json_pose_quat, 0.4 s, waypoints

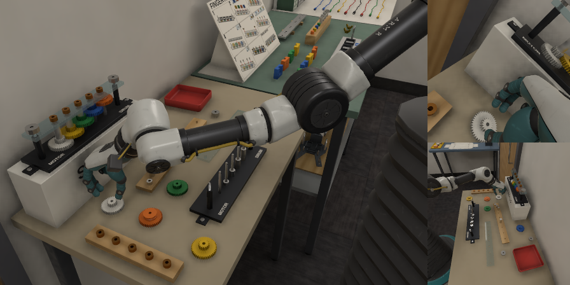R 663 -321 48, 4 0 -100, 84 -54 3, 34, tips 15 22 125, 24 71 125, 6 72 125, -10 40 66, -21 39 60. Base. Camera 605 302 608, -23 -77 -59, -96 28 0
{"arm": {"position": [0.663, -0.321, 0.048], "rotation": [0.011, 0.878, 0.479, 0.015], "gripper": 0.034, "thumb": [0.015, 0.022, 0.125], "index": [0.024, 0.071, 0.125], "middle": [0.006, 0.072, 0.125], "ring": [-0.010, 0.040, 0.066], "little": [-0.021, 0.039, 0.060]}, "base": [0.000, 0.000, 0.000]}

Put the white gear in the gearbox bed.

{"arm": {"position": [0.659, -0.321, 0.020], "rotation": [0.012, 0.878, 0.478, 0.016], "gripper": 0.035, "ring": [-0.010, 0.040, 0.067], "little": [-0.021, 0.038, 0.060]}}
